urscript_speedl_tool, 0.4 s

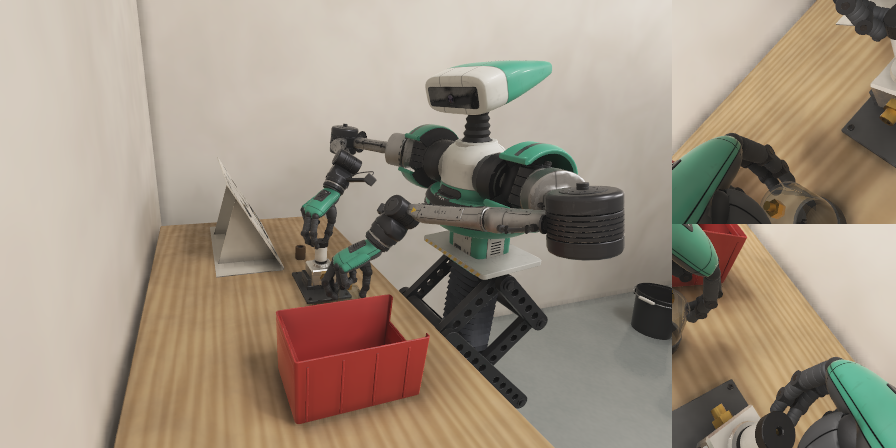R -24 380 948, 1 100 0, -71 1 -70, 28, tips 11 25 124, 25 68 125, 6 67 124, -10 43 56, -22 42 51. L 44 430 770, 1 100 0, 100 -1 8, 47, tips 15 -13 124, 24 -74 126, 7 -75 125, -10 -43 56, -22 -42 51. Base. Camera 511, 1 33 94, 100 -4 0

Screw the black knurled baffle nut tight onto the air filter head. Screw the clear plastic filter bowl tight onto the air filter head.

speedl(in_tool([-0.001, 0.001, 0.000, 0.00, 0.00, 0.43]), a=5) # right
rq_move(225) # right
set_thumb([0.000, -0.002, 0.003]) # right
set_index([-0.001, -0.002, 0.000]) # right
set_middle([-0.002, 0.003, 0.001]) # right
set_ring([0.000, 0.000, 0.000]) # right
set_little([0.000, 0.000, 0.000]) # right
speedl(in_tool([0.000, 0.000, 0.000, 0.00, 0.00, 0.00]), a=5) # left
rq_move(170) # left
set_thumb([0.000, 0.000, 0.000]) # left
set_index([0.000, 0.000, 0.000]) # left
set_middle([0.000, 0.000, 0.000]) # left
set_ring([0.000, 0.000, 0.000]) # left
set_little([0.000, 0.000, 0.000]) # left
set_base([0.000, 0.000, 0.000])
